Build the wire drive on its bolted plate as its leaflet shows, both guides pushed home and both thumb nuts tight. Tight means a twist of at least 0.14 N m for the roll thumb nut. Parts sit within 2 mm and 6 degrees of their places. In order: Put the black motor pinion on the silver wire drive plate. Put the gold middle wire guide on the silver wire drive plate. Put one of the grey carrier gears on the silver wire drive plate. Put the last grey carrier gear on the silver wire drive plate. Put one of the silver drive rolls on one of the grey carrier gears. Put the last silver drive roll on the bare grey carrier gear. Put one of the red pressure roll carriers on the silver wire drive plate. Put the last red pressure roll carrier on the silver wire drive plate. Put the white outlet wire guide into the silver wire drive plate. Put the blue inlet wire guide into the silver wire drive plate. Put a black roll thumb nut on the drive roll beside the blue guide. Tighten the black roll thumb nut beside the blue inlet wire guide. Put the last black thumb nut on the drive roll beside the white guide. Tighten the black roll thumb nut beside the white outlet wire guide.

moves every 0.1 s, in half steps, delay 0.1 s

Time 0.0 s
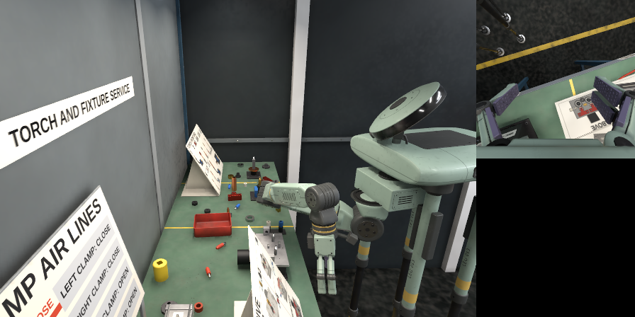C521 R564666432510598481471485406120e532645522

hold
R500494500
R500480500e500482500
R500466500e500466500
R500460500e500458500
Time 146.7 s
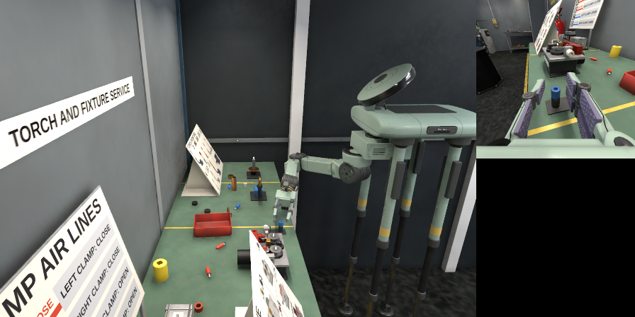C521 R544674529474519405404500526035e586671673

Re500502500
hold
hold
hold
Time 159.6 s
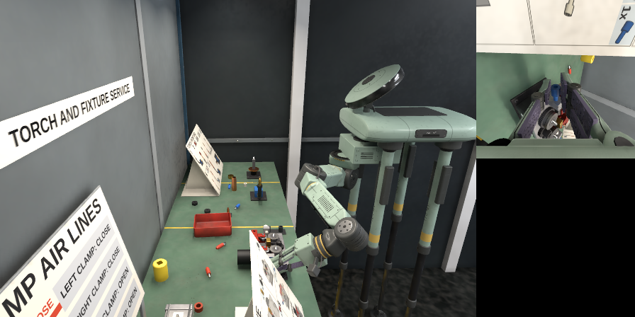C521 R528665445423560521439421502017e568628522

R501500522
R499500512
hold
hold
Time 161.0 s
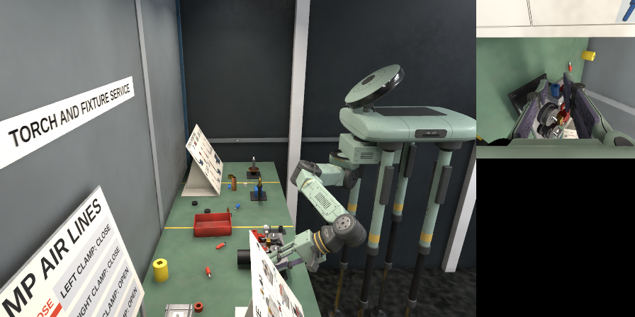C521 R529665449423561520439421503027e565627526

R555454502500500498500
R561446507499498494500
R556440528499498490500e503452524
R537438554497498490500e486438550
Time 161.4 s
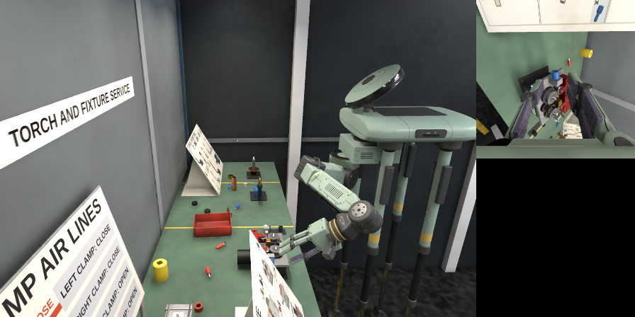C521 R541655450425563519436423502047e568622526

R503452578497498490500e463442577
R473472594499498488500
R451490596499500488500
R443496597499500488500
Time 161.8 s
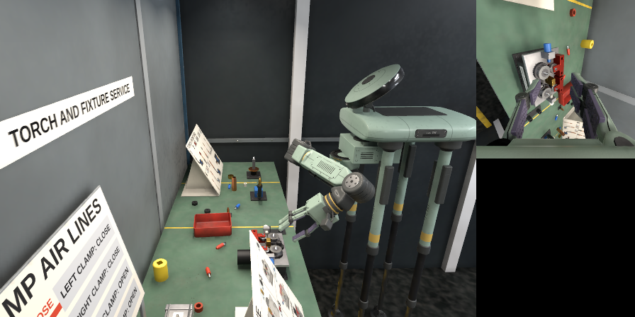C521 R540646467429568516431428503054e561610541

R443498593499498488500
R444500593497498488500
R443500595497498488500
R443500595499498490500
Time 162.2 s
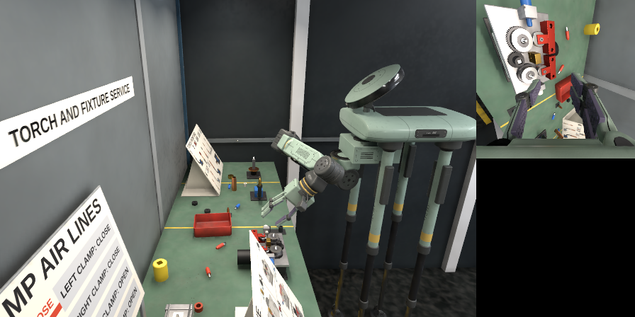C521 R528646487434574513425434503054e550607564

R445500595499498490500
R449500595497498490500e482514605
R448500593497498490500e488520602
R445502595499498490500e494522601
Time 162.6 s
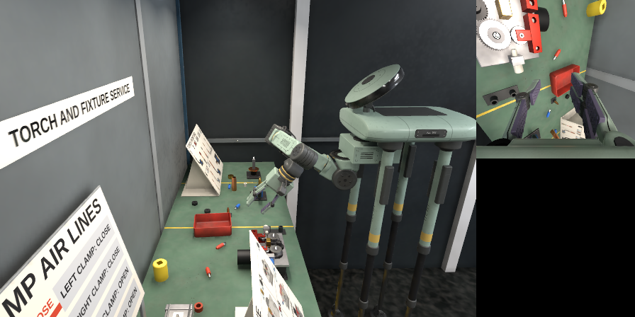C521 R517645508439579509421439503054e545608588

R446502593499498490500
R446504593497498490500
R442506593497498490500
R442508589497498490500
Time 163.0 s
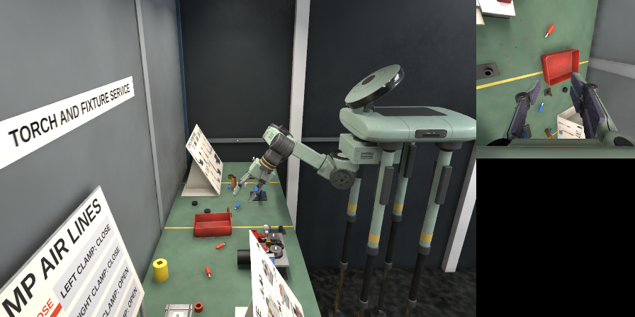C521 R505646529445584506416445502054e545613610

R442508585497498490500
R438510586497498490500
R433514584497498490500e509538555
R431518583497498490500e508540547
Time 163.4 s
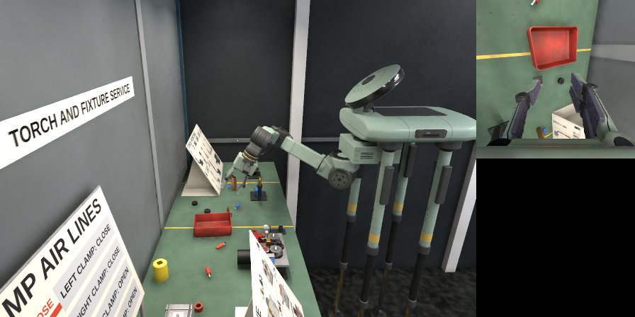C521 R492648547452588503412452502054e548619626

R431522579497496492500
R431524579497496492500
R428526575497498494500
R428528571498498496500
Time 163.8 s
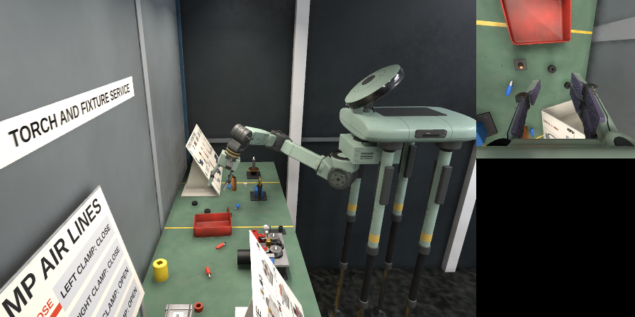C521 R476653565458591499409458501054e549627635

R428534569
R429542567
R438552556
R454558540502502500500
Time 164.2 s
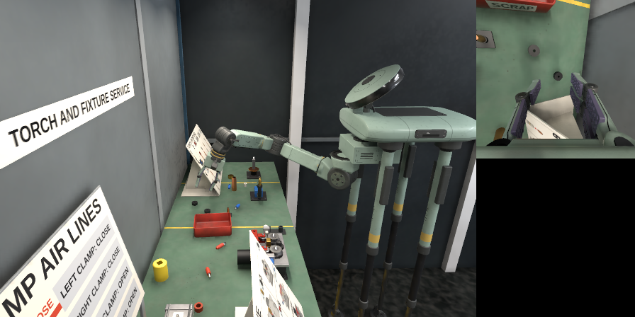C521 R461661580460592498408460500054e549633638

R474554521
R491544505
R500522498
R502508498
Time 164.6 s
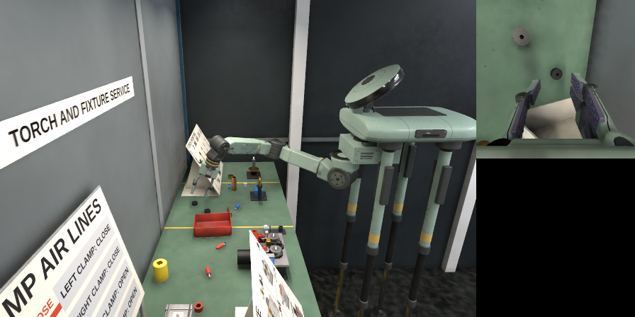C521 R456672584460592499408460501054e549639639

hold
R500500500
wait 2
R492498499499500492490
R484498498500500484500
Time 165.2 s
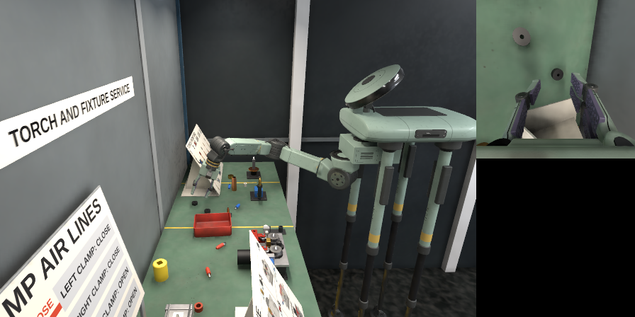C521 R456672584460592499408460501054e549640640

R476500499501500478500
R471504497501500474500
R473514497500500468500
R482526498502500468500
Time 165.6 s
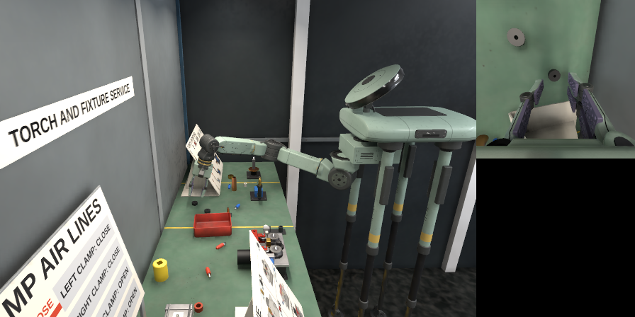C521 R451672584475597499403475501044e542638627

R490532499503498471500
R498530500503500475500
R500528502502500486500
R500524500502500496471
